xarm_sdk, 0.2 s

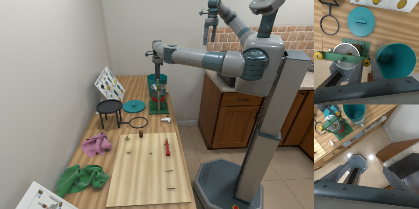R 396 -274 514, 0 0 -100, -19 -98 0, 128. L 732 -68 241, 0 0 -100, 74 -68 0, 28. Base. Camera 93 1114 771, 41 -76 -51, -88 -47 -1
right.set_servo_cartesian([395.6, -274.5, 514.4, 179.9, -0.1, -10.8])
right.set_gripper_position(850)
left.set_servo_cartesian([732.5, -68.3, 240.8, -179.9, -0.1, 47.4])
left.set_gripper_position(188)
base.move(0.0, 0.0, 0.0)

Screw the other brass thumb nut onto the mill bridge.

right.set_servo_cartesian([395.4, -274.6, 514.4, 179.8, -0.1, -10.8])
left.set_servo_cartesian([731.7, -68.0, 240.7, -179.8, 0.0, 13.4])
left.set_gripper_position(0)
